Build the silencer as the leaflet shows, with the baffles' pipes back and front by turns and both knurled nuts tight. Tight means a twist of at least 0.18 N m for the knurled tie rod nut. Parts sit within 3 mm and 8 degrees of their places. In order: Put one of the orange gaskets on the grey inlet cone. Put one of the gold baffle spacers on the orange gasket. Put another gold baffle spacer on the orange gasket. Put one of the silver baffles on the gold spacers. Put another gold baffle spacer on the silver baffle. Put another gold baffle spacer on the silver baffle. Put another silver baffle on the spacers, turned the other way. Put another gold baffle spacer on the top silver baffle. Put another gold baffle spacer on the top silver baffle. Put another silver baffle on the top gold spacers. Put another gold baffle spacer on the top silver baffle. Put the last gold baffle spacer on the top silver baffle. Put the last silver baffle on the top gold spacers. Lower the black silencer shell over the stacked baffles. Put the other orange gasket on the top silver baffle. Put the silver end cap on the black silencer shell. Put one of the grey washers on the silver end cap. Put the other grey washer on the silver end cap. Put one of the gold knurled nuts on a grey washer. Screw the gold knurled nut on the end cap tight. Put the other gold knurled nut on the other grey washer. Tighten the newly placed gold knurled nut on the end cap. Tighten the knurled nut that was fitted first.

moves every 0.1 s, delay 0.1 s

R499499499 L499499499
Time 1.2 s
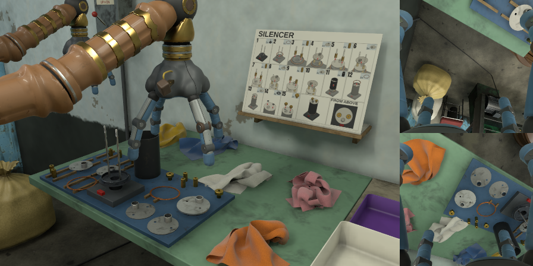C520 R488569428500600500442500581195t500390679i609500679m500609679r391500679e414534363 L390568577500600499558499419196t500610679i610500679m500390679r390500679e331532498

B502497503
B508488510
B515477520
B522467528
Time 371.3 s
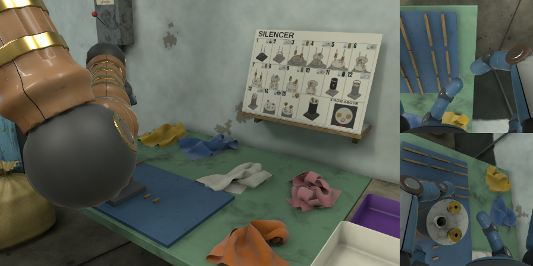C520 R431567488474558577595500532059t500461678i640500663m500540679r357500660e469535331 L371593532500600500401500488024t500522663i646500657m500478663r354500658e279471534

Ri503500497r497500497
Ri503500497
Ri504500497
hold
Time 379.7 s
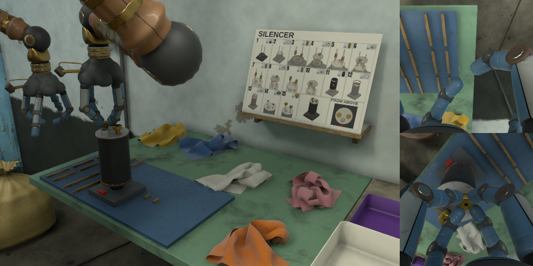C520 R431576489500600500567500574020t500479675i519496676m503518676r481504676e485520400 L371593532500600500401500488024t500522663i646500657m500478663r354500658e279471534

R499501497500547499500i486510492m492485492r517491491
R499501497500535499500t500506497i488511493m489486492r516487491e480516495
R499502496500516500500t500502499i495512498m489494497r510486495
Rt500497502i501504501m495500500r503494499
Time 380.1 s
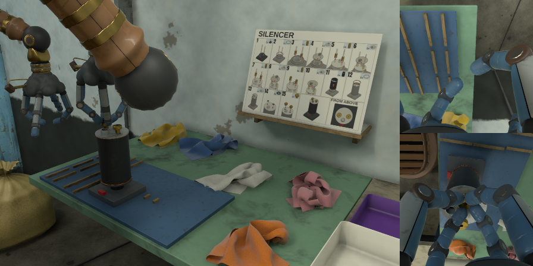C520 R431575489500600500598500521013t500482674i515496673m505515674r483506675e475528397 L371593532500600500401500487024t500522663i646500657m500478663r354500658e279471534

Rt500495502i503504502m496503501r500494500
R498505497t500495502r499496500
Ri503503502m497504502r498496501
Rt500497501i507502503m497507503r495496502
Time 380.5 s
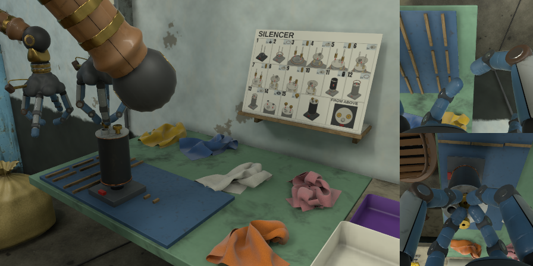C520 R431575489500600500598500518019t500477676i516498674m503515674r483505675e475529397 L371593532500600500401500488024t500522663i646500657m500478663r354500658e279471534

Rt500497503i510502505m497510505r491496504
Rt500497502i511502505m497511504r490496504
Ri513501506m499508503r492498503
Ri509501503m500504501r497499501
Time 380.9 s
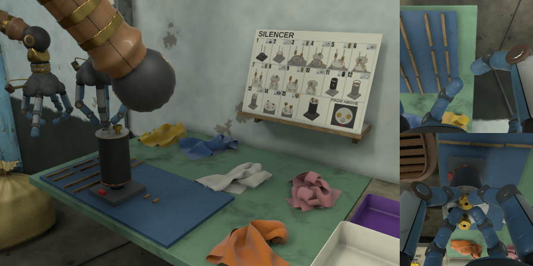C520 R431575489500600500598500518031t500474679i522499677m500524678r476501678e475529397 L371593532500600500401500488024t500522663i646500657m500478663r354500658e279471534

Ri502500501m500501500
Ri499500500
hold
hold
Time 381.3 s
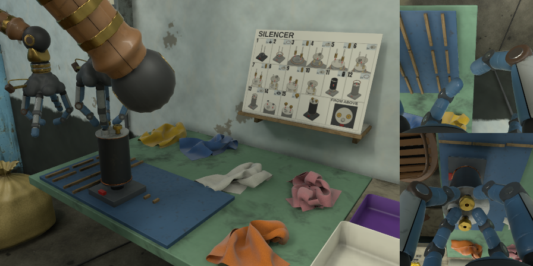C520 R431576489500600499598500518035t500473679i529500679m500527679r475500678e475529397 L371593532500600500401500487024t500522663i646500657m500478663r354500658e279471534

hold
hold
hold
hold
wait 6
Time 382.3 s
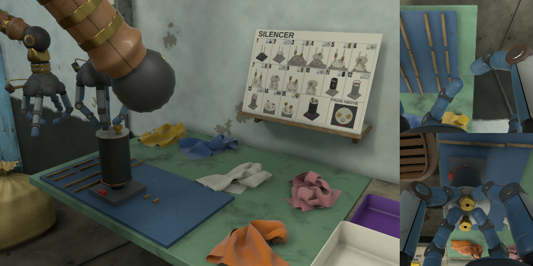C520 R431576489500600499598500517035t500473679i528500679m500527678r475500678e475529397 L371593532500600500401500488024t500522663i646500657m500478663r354500658e279471534

hold
hold
hold
hold
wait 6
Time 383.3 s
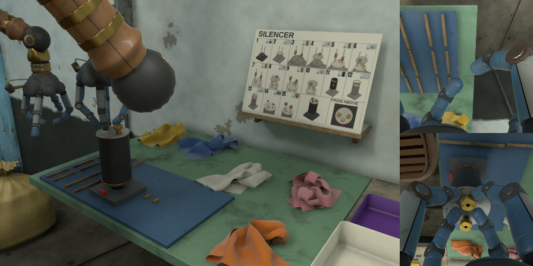C520 R431576489500600499598500518035t500473679i528500679m500527678r475500678e475529397 L371593532500600500401500488024t500522663i646500657m500478663r354500658e279471534

hold
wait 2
R500497498i498500499e505495504
R500493499500498500500t500501499i496500498m500498499r501500500e512489507
R500494499500486500500t500506497i490500495m500491496r508500496e521480510
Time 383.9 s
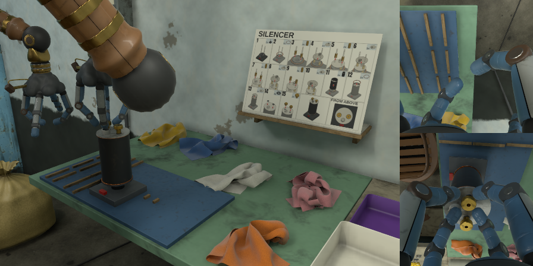C520 R431576489500600499598500517035t500473679i527500679m500527678r475500678e476528397 L371593532500600500401500488024t500522663i646500657m500478663r354500658e279471534

R501497499500472500500t500512495i483500492m500483492r516500492e523477510
R501499499500464500500t500498501i502500501m500501501r499500501
R500499499500459501500t500501500i498500500m500498500r503500500e520477510
R499500499500456501500t500504497i492500495m501491495r508500496
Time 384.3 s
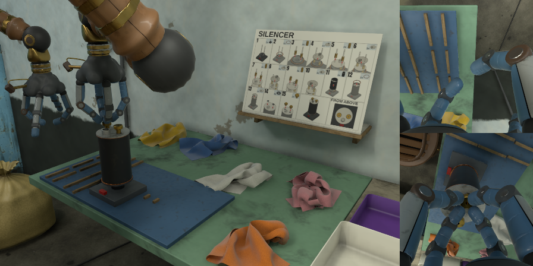C520 R431574489501600499590500544018t500481675i517500674m500518675r484500674e484520401 L371593532500600500401500487024t500522663i646500657m500478663r354500658e279471534

R500500499500455501500t500508496i489500494m501489494r511500494e520474511
R500501499500464501500t500495503i509500504m501507504r491501504
R499504498500482501500i511499506m502510505r490503505
R499505498500495500500i512499507m502512506r488504506
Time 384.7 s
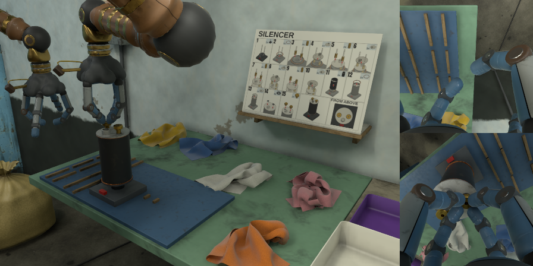C520 R431574489501600500544500590014t500484673i516501674m498517674r483497675e492510405 L371593532500600500401500488024t500522663i646500657m500478663r354500658e279471534

R500504498500500500500i505500503m501509505r491502504
R500502498i501500500m500502501r498501501
Ri499500499m500498499r502500499
Ri499500499m500496498r503499498
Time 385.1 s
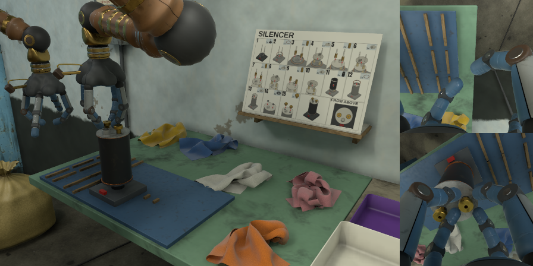C520 R431576489501600500535500594035t500475678i527500680m500529681r471501680e492510405 L370593532500600500401500487024t500522663i646500657m500478663r354500658e279471534

Rr503499498
Rr502499499
hold
Rt500504500i495500500m500494500r504500500
hold
Rt500504500i495500500m500494500r504500500
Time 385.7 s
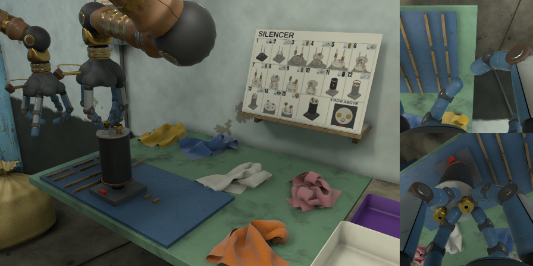C520 R431576489501600500536500593031t500475679i525500679m500526679r475500678e492510404 L371593532500600500401500488024t500522663i646500657m500478663r354500658e279471534

Rt500504500i494500500m500499499r499500500
Rt500504501i495500500
Rt500504501i497500500
Rt500503498i493500496m499490496r509500497
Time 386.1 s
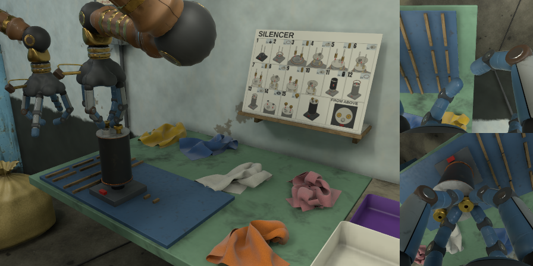C520 R431576489501600500536500593023t500480679i519500680m501523680r476500679e492510404 L371593532500600500401500488024t500522663i646500657m500478663r354500658e279471534

Rt500507494i488500492m500483492r515500493
R501500498500509500500t500509493i484499490m500479490r517500492
R500499498500527500500i485500491m500482490
R500499498500541500500t500510495i484501491m498482491r516501492e484521493
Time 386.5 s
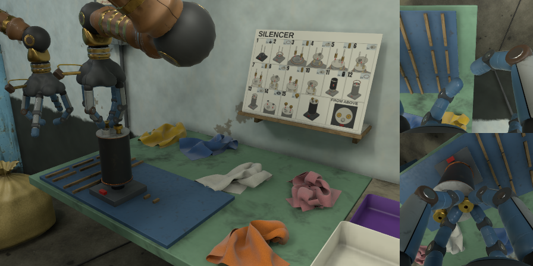C520 R431576489501600500541500591020t500481678i518500678m501521679r478500678e492511404 L371593532500600500401500487024t500522663i646500657m500478663r354500658e279471534

R500499498500546500500t500511494i482503490m496480490r517498491
R500499498500546500500t500512493i480506488m493478488r519495489e479523492
R500499498501546500500t500513493i479509488m490478487r520492489
R501499497500538499500i481512489m486478488r520488489
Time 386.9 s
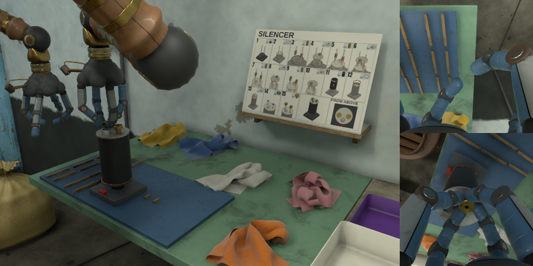C520 R431576489500600499587501549017t500483677i516494678m508520678r479507678e484521400 L371593532500600500401500487024t500522663i646500657m500478663r354500658e279471534

R501498497500521499500i482515489m483479488r520484489
R501498497i482517489m480480488r519481489
Ri483505489m491480488r520496489
hold
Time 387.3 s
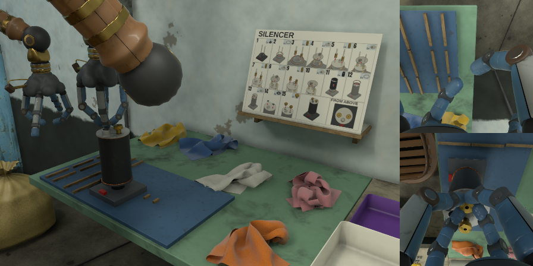C520 R431576489500600499599500516013t500485677i514495677m508517678r480503678e478526398 L370593532500600500401500487024t500522663i646500657m500478663r354500658e279471534

Rm492479488r521499488
hold
Ri483504490m492480489r520498489
Rt500505497i491503495m496490495r510499495
Rt500499501i501499501m500502501r499500501
